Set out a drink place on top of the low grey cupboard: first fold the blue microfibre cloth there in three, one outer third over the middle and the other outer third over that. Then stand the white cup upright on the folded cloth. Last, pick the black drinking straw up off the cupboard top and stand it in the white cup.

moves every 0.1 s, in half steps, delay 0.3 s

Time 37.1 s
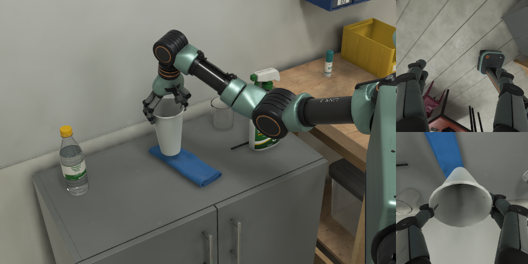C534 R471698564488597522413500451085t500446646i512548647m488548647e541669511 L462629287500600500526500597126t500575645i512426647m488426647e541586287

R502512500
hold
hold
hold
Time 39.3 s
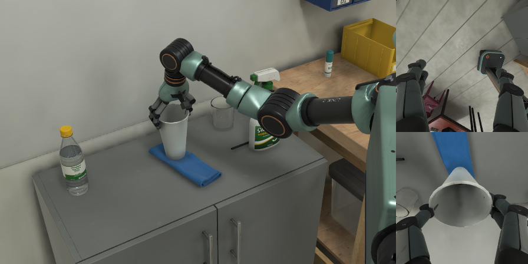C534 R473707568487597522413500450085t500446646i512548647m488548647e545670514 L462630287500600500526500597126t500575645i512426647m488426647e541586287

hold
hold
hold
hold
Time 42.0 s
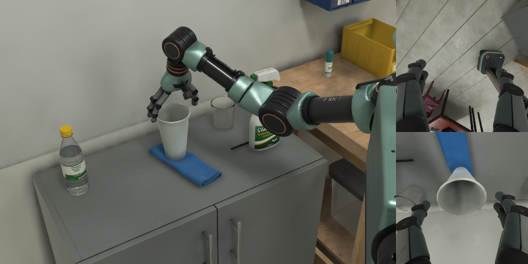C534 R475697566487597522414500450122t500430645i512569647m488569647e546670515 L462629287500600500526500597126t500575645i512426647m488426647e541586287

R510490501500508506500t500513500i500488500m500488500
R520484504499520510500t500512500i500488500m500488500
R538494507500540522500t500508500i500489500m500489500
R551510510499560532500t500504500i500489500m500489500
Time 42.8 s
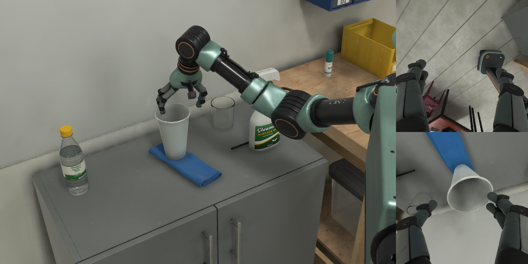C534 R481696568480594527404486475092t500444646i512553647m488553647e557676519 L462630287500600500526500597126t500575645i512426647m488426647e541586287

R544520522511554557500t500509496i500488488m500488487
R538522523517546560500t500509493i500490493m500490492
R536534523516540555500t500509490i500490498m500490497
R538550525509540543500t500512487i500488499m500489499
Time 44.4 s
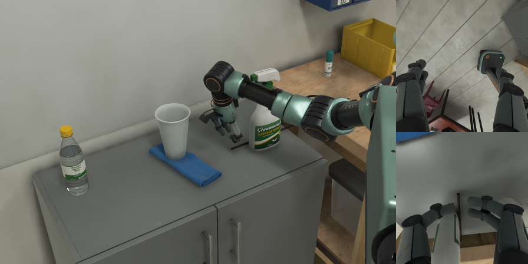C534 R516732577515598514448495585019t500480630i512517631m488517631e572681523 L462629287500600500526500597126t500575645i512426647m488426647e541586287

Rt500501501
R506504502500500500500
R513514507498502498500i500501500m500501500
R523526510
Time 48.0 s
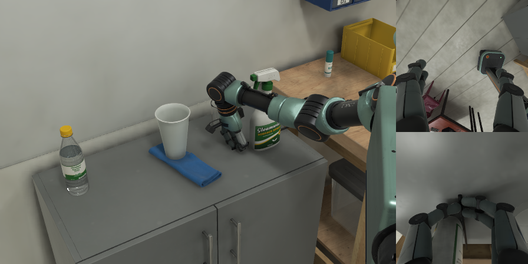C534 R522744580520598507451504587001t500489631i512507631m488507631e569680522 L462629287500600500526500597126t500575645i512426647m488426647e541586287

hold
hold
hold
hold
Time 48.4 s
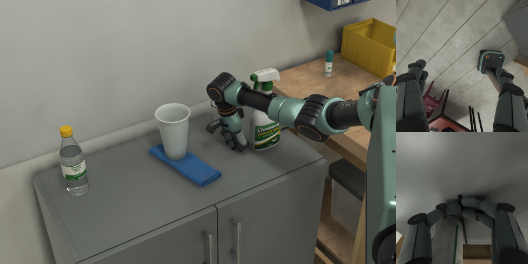C534 R522744580521598507451504587001t500489630i512507630m488507630e569680522 L462630287500600500526500597126t500575645i512426647m488426647e541586287

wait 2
R498500498
R492498495502502500500
R479496488502500502500
R467496481504500504500
R462496477505498506500
R462496477505498506500
R471498484505500506500
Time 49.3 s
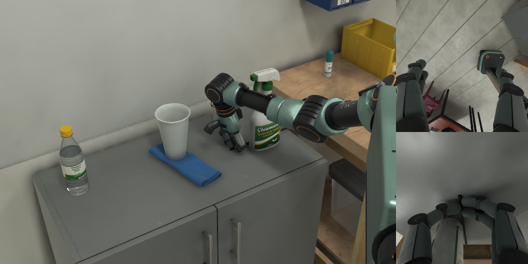C534 R520744579520598508452503588001t500489630i512507630m488507630e568681521 L462629287500600500526500597126t500575645i512426647m488426647e541586287

R481498490504500504500
R493500493
R498498498
hold
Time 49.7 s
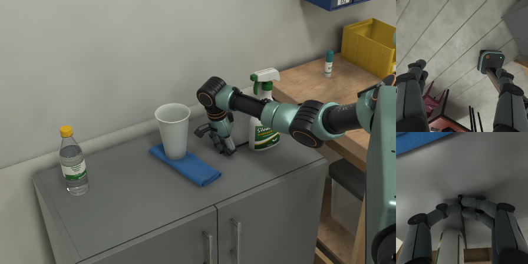C534 R512743575516598512451497587001t500489630i512507630m488507631e565683519 L462630287500600500526500597126t500575645i512426647m488426647e541586287

hold
Rt500503498i500498499m500498499
R504496500500498502500t500499500i500499500m500499500
R504490500t500498500i500502500m500502500
R504484500496500504500t500497500i500503500m500503500
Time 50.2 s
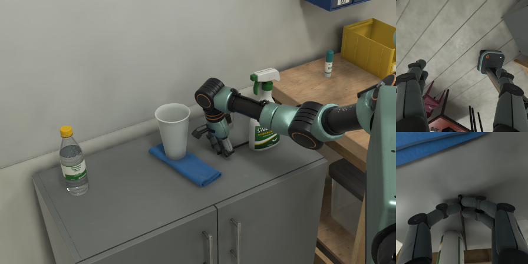C534 R510743574515598512451497587001t500489630i512507630m488507631e565683518 L462629287500600500526500597126t500575645i512426647m488426647e541586287

R502480502489500513500t500495500i500506500m500507500
R504478504482500521500t500495500i500508500m500508500
R506482502482500521500
R506488502487500515500
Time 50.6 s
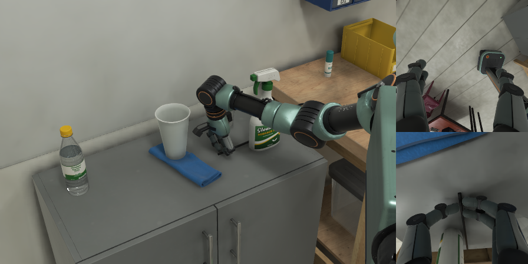C534 R511741574513599511451497587005t500487630i512509630m488509630e566683519 L462630287500600500526500597126t500575645i512426647m488426647e541586287

R502494500
hold
hold
hold
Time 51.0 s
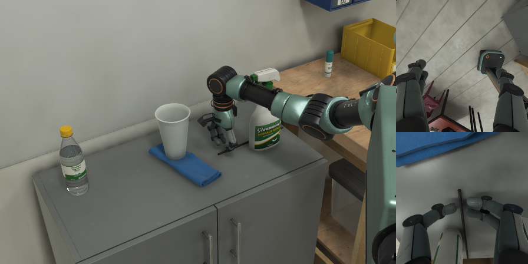C534 R511739574500600500451500587016t500483630i512516630m488516631e572680523 L463629287500600500526500597126t500575645i512426647m488426647e541586287

R504502498500500502500
R504508498500498502500
R506516496500496500500
R504520494500494500500
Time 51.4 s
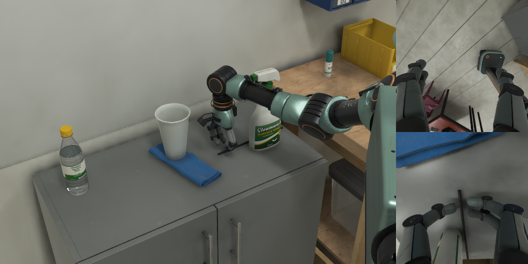C534 R510739574500600500451500587017t500482630i512516630m488516631e572680524 L462630287500600500526500597126t500575645i512426647m488426647e541586287

R504516496
R502510498
R502504498
hold
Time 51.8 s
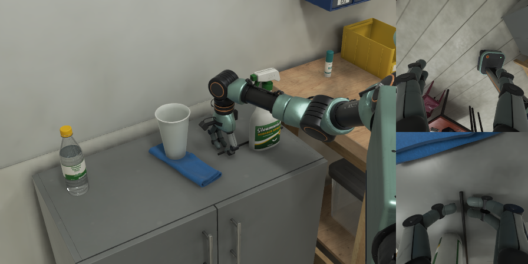C534 R511742573500600500448500585017t500482630i512516630m488516631e573681523 L462629287500600500526500597126t500575645i512426647m488426647e541586287

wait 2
R502500500500498500500
R502504502
R502506500502498500500
R502508500
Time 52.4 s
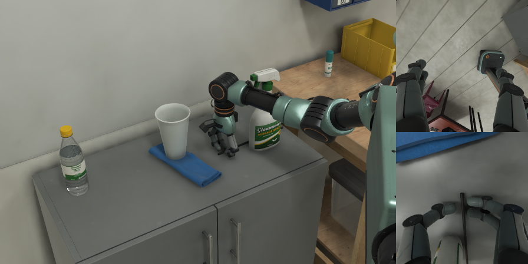C534 R511743573500600500448500585017t500482630i512516630m488516631e573682523 L462629287500600500526500597126t500575645i512426647m488426647e541586287

R502508500
R502498500
hold
R502498500
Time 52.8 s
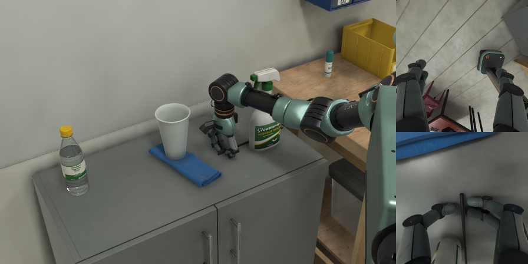C534 R511744573500600501447499585017t500482630i512516630m488516631e573682522 L462629287500600500526500597126t500575645i512426647m488426647e541586287

hold
hold
hold
R502498500t500506500i500496500m500496500
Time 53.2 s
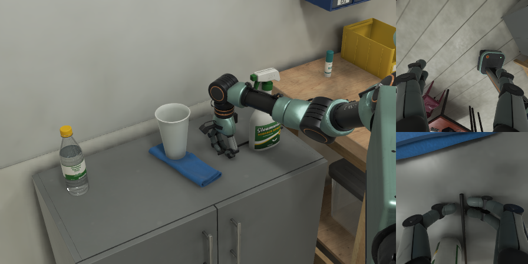C534 R511745573500600501447499585017t500482630i512516630m488516630e573682522 L462630287500600500526500597126t500575645i512426647m488426647e541586287

Ri500495500m500495500
Rt500506499m500495500
Rt500504500i500495500m500495500
Rt500503500i500495500m500495500
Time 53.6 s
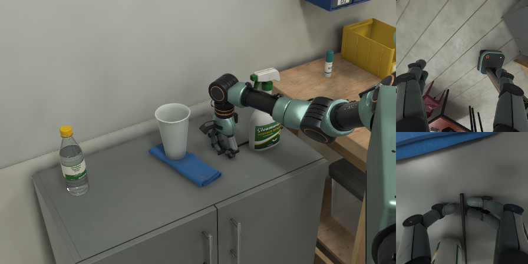C534 R511744573500600501447499585015t500484630i512516630m488515630e573682522 L462629287500600500526500597126t500575645i512426647m488426647e541586287

Rt500503500i500495500m500495500
Rt500499500i500500501m500499500
R502500500t500501498i500499499m500499499
R502502500t500503497m500498498
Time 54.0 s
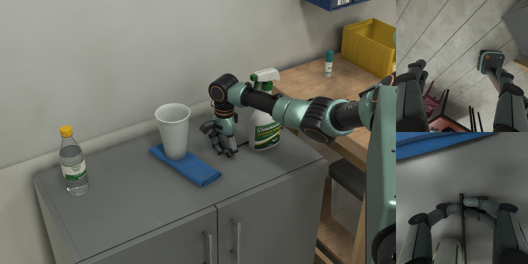C534 R511744574500600501447499585003t500490630i512510630m488510631e573682522 L462629287500600500526500597126t500575645i512426647m488426647e541586287

Ri500498498
hold
R502500498t500503499
Ri500498499
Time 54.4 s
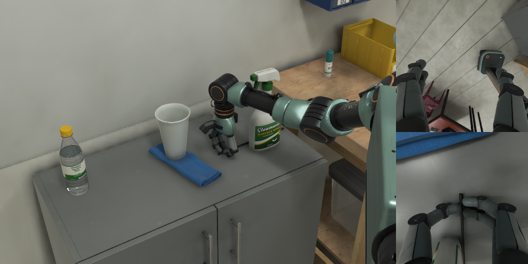C534 R511745574500600501447499585002t500490629i512509630m488509630e572682522 L462630287500600500526500597126t500575645i512426647m488426647e541586287

hold
R502502500
hold
hold
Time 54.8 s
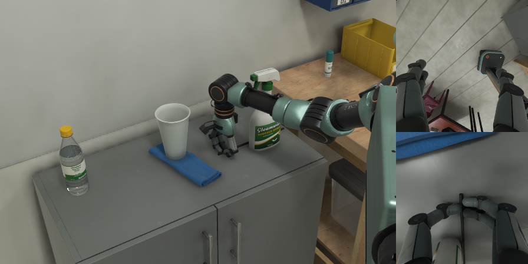C534 R511745574500600501447499585001t500490629i512509630m488509630e573682522 L462630287500600500526500597126t500575645i512426647m488426647e541586287

hold
R502500500
hold
hold
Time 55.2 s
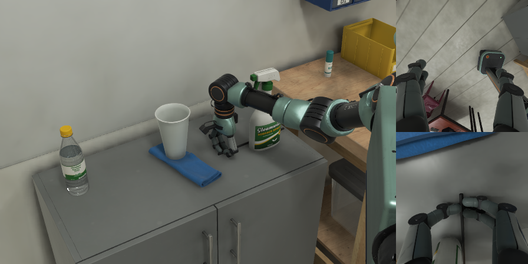C534 R511745574500600501447499585001t500490629i512509630m488509630e572682522 L462630287500600500526500597126t500575645i512426647m488426647e541586287

hold
R502494500
R502486500
R500470504
R495450508
R485430509500500504500
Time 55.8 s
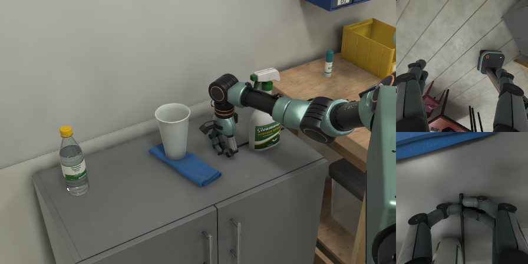C534 R511744573500600501447499585001t500490629i512509630m488509630e573682522 L462630287500600500526500597126t500575645i512426647m488426647e541586287

R477418508500500506500
R468410503501500508500
R460404497501500512500
R456400494501500514500
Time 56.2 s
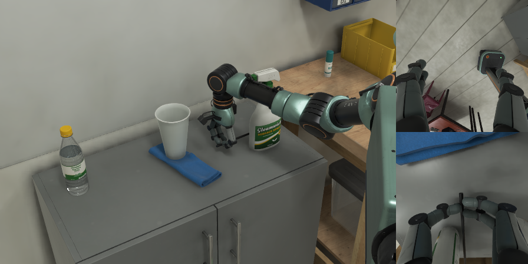C534 R510735575499600501447499585001t500490629i512509630m488509630e572679524 L462629287500600500526500597126t500575645i512426647m488426647e541586287

R456400496501504514500
R452398498505508516500
R450404496507512519500
R450404496506518521500
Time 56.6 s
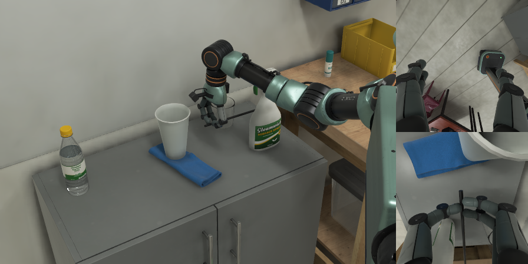C534 R501716575491600501447494585001t500490629i512509630m488509630e569674527 L462629287500600500526500597126t500575645i512426647m488426647e541586287

R448406498506522523500
R446404500508526525500
R446406500510528527500
R446408498512530529500
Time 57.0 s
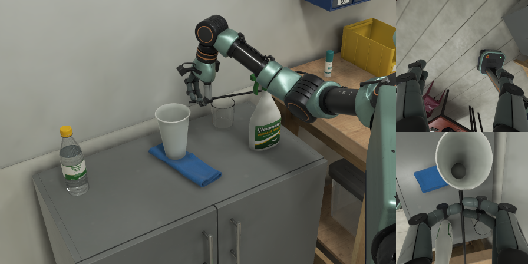C534 R492697575480598506454486588001t500490629i512509630m488509630e563668527 L462629287500600500526500597126t500575645i512426647m488426647e541586287

R444408497510532531500
R444408497507532535500
R444408497505532539500
R450414498500528546500
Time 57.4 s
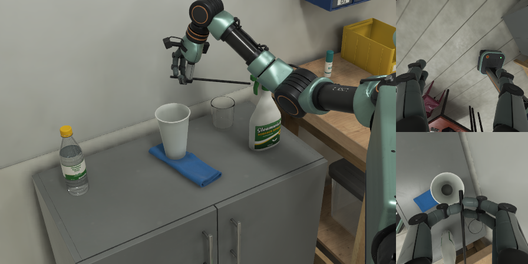C534 R478675575463591519479472594001t500490629i512509630m488509630e556664526 L462629287500600500526500597126t500575645i512426647m488426647e541586287

R454418500493522556500
R466434501489514561500
R476452502485504563500
R484464501483498565500
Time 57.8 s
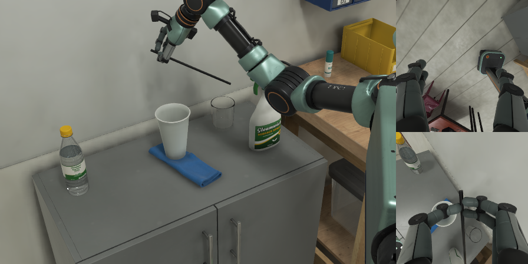C534 R465656574445577532509468594001t500490629i512509630m488509630e550661524 L462630287500600500526500597126t500575645i512426647m488426647e541586287

R490472499483496561500
R494480500486496549500
R494486500489496533500
R496490498495498518500
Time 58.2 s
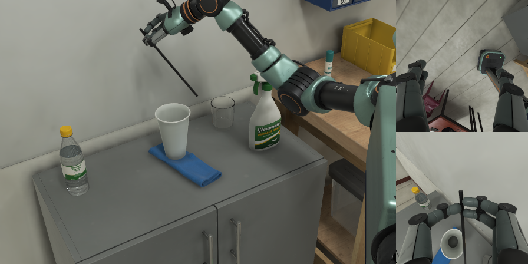C534 R458644574418550529525486596001t500490629i512509630m488509630e561664529 L462629287500600500526500597126t500575645i512426647m488426647e541586287

R500496498
hold
hold
R504516500
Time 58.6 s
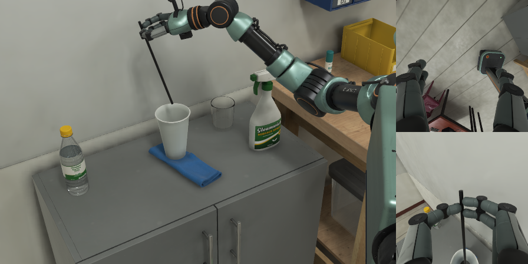C534 R456641574408530524525500597001t500490629i512509630m488509630e570667531 L462629287500600500526500597126t500575645i512426647m488426647e541586287

R506536498
R508558499
R510574499
R510582499
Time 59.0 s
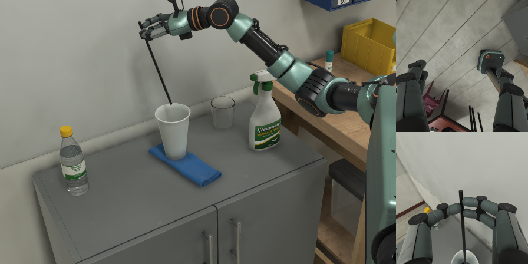C534 R456642574407529524525500597001t500490629i512509630m488509630e571668531 L462629287500600500526500597126t500575645i512426647m488426647e541586287

R510584499
R510584499
R508580499
R508574499
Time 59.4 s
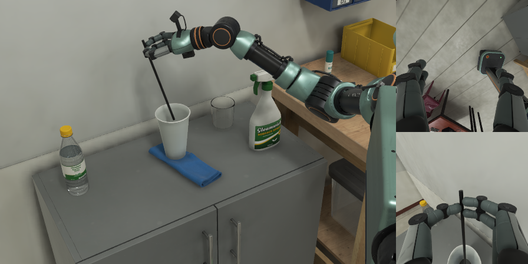C534 R457654574407529524525500597001t500490629i512509630m488509630e578673531 L462629287500600500526500597126t500575645i512426647m488426647e541586287

R506562498
R504548498
R504534498
R504522498
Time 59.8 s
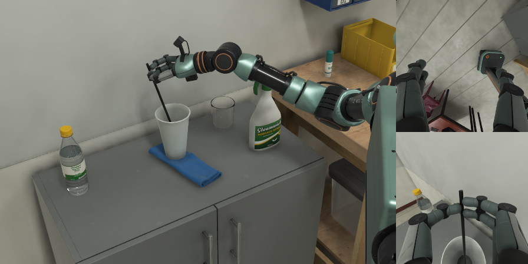C534 R459672574407529524525500597001t500490629i512509630m488509630e583678528 L462629287500600500526500597126t500575645i512426647m488426647e541586287

R502514500
hold
hold
hold
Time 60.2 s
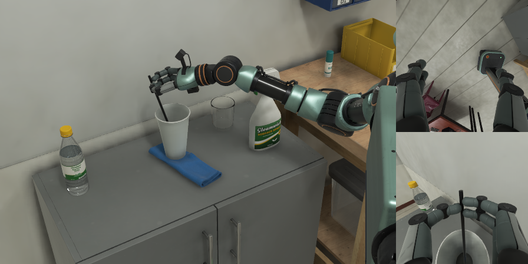C534 R459682574407529524525500597001t500490629i512509630m488509630e584681526 L462629287500600500526500597126t500575645i512426647m488426647e541586287

Rt500502499
Rt500501500i500499500m500499500
Rt500499500i500501500m500501500
Rt500498500i500502500m500502500
Rt500496500i500504500m500504500
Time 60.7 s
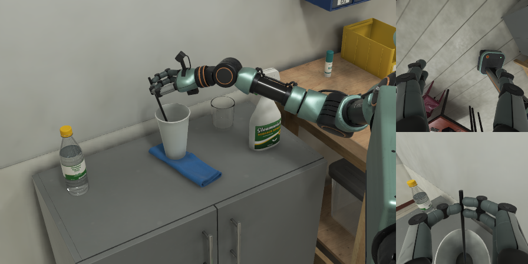C534 R459683574407529524525500597001t500490629i512509630m488509630e584681526 L462629287500600500526500597126t500575645i512426647m488426647e541586287

Rt500489500i500511500m500511500
Rt500486500i500514500m500514500
hold
Rt500494500m500507500
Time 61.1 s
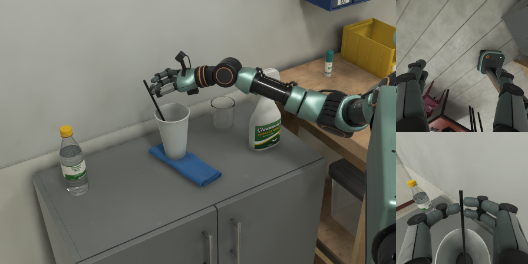C534 R459683574407529524525500597005t500488630i512511630m488510630e584681526 L462629287500600500526500597126t500575645i512426647m488426647e541586287

hold
hold
hold
R504496498
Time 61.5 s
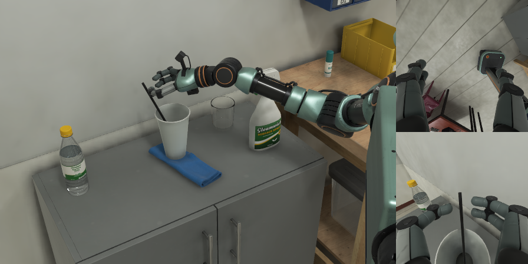C534 R459683574407529524525500597031t500475629i512524630m488524630e584681526 L462629287500600500526500597126t500575645i512426647m488426647e541586287

R510488497
R520476496
R531454494
R537436491
R537418491
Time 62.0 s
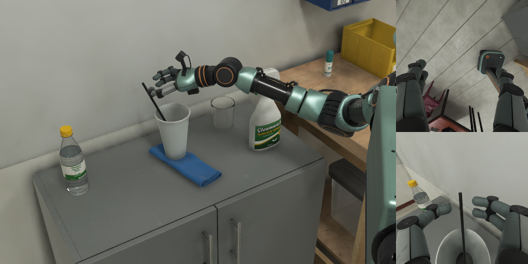C534 R459682573407529524525500597034t500474630i512524630m488525630e585681527 L462630287500600500526500597126t500575645i512426647m488426647e541586287

R533410491
R525422492
R516448495
R508474497
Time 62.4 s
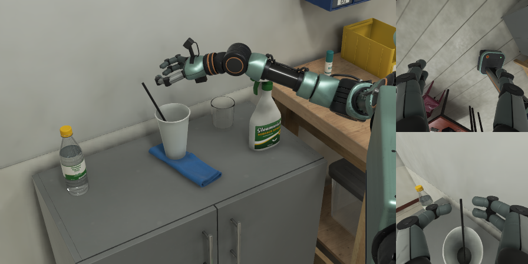C534 R466670572407529524525500597034t500474630i512524630m488525630e593672533 L463629287500600500526500597126t500575645i512426647m488426647e541586287

hold
hold
R504498500
hold
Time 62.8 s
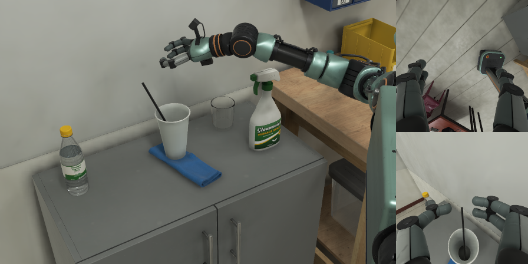C534 R469658571408529524525500597034t500474630i512524630m488525630e598663537 L462630287500600500526500597126t500575645i512426647m488426647e541586287

hold
hold
hold
hold
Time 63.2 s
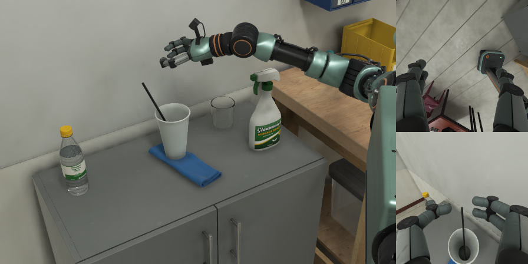C534 R470658571407529524525500597034t500474630i512524630m488525630e598662537 L462629287500600500526500597126t500575645i512426647m488426647e541586287

hold
hold
hold
hold
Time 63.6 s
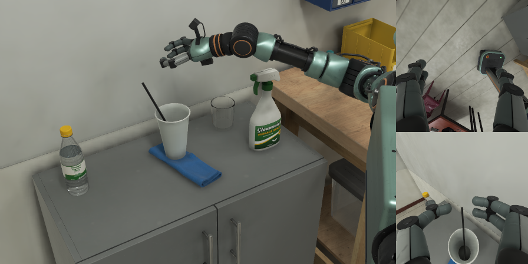C534 R470658571407529524525500597034t500474630i512524630m488525630e598662537 L462629287500600500526500597126t500575645i512426647m488426647e541586287

hold
hold
hold
hold
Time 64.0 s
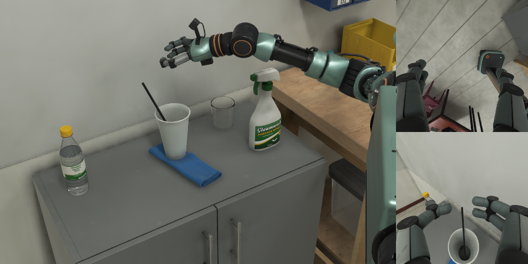C534 R470658571407529524525500597034t500474630i512524630m488525630e598662537 L462629287500600500526500597126t500575645i512426647m488426647e541586287

done
